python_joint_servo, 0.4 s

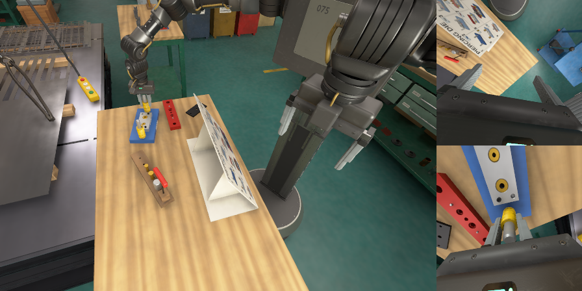R joints 69 67 -110 64 -50 9 -134, 413 -655 926, 0 0 -100, 72 -69 0, 30. L joints 122 17 -102 97 -84 30 168, 511 132 1335, -1 0 -100, 0 100 0, 110. Torso joints 941. Base. Camera 844 169 1635, -52 -40 -76, -67 74 6
right.servo_j([1.206, 1.164, -1.927, 1.115, -0.877, 0.152, -2.343])
right.gripper.move(0.030)
left.servo_j([2.129, 0.298, -1.785, 1.693, -1.467, 0.528, 2.938])
left.gripper.move(0.110)
torso.move(0.941)
base.move(0.000, 0.000, 0.000)

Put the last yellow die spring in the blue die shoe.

right.servo_j([1.194, 1.156, -1.928, 1.103, -0.866, 0.159, -2.344])
right.gripper.move(0.024)
left.servo_j([2.129, 0.297, -1.784, 1.694, -1.467, 0.528, 2.940])
